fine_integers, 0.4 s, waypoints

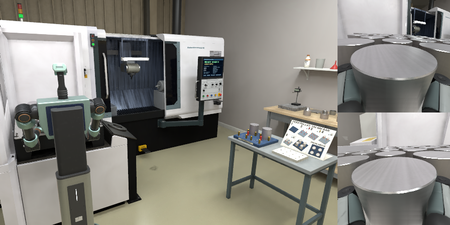R 754 -105 265, 88 44 15, 44 -90 8, 77, tips 0 -48 145, 12 46 146, -12 46 146. L 753 114 264, 89 -43 16, -42 -90 -8, 78, tips 0 50 145, 12 -45 146, -12 -45 146. Base. Camera -1629 166 926, 83 -50 -25, -51 -86 2
75400,-10503,26460,-18056,-5037,-21447,7687,0,-4835,14488,1152,4559,14554,-1152,4564,14569,75348,11393,26366,18080,-4889,21584,7821,0,5013,14512,1151,-4516,14556,-1151,-4520,14555,0,0,0

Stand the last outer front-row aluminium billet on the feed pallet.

75590,-10320,26718,-18022,-5042,-21436,6288,0,-1318,13937,1151,1775,14249,-1152,1827,14290,75483,11221,26673,18076,-4872,21598,6207,0,1432,13893,1151,-1649,14219,-1152,-1539,14199,24,0,2
